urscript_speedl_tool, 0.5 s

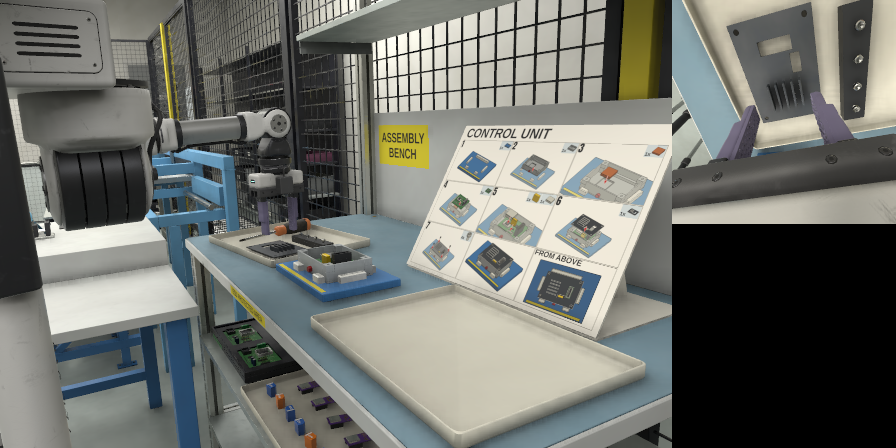R -135 232 1129, 0 100 -1, 81 0 59, 58. Base. Camera 1145, -1 20 98, 100 5 0

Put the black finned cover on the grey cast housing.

speedl(in_tool([0.002, 0.001, 0.031, 0.00, 0.00, 0.00]), a=5)
rq_move(120)
set_base([0.000, 0.000, 0.000])
